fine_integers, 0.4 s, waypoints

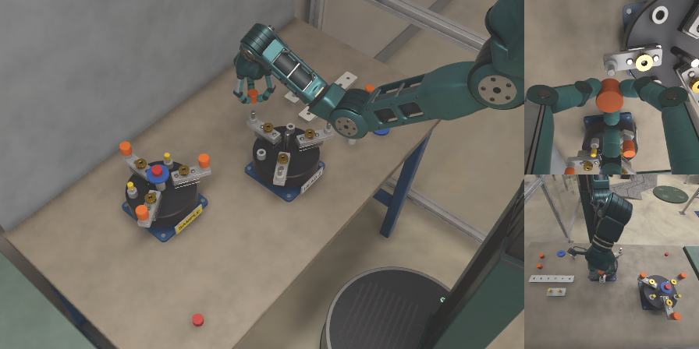R 617 -66 216, 0 0 -100, -65 76 0, 21, tips 0 -21 152, 15 9 151, -15 9 151. Camera 120 824 1221, 28 -53 -80, -88 -48 1
61706,-6616,21580,-10787,29504,46,2081,0,-2090,15155,1521,878,15139,-1528,882,15114

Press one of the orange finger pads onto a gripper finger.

61481,-6748,19743,-10674,29506,61,654,0,711,13425,-1845,-1002,12474,1810,-1082,12384
